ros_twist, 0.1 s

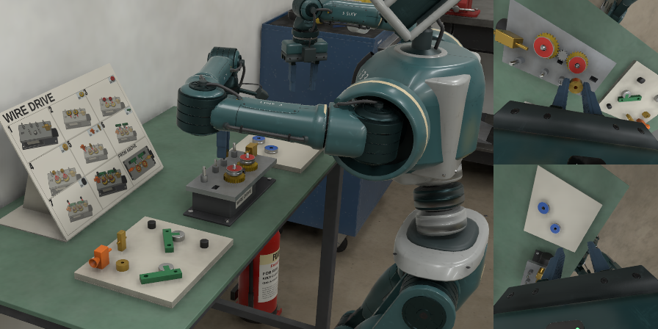R 387 -332 186, 0 0 -100, -77 -64 0, 45. L 443 24 128, 0 0 -100, -26 97 0, 25. Base. Camera -234 1415 791, 37 -83 -41, -91 -42 3

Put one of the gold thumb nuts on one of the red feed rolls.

right_twist: {linear: {x: 0.000, y: 0.000, z: 0.000}, angular: {x: 0.00, y: 0.00, z: 0.00}}
right_gripper: {position: 0.045}
left_twist: {linear: {x: -0.046, y: -0.134, z: 0.003}, angular: {x: 0.00, y: 0.00, z: 1.74}}
left_gripper: {position: 0.000}
cmd_vel: {linear: {x: 0.000, y: 0.000}, angular: {z: 0.00}}
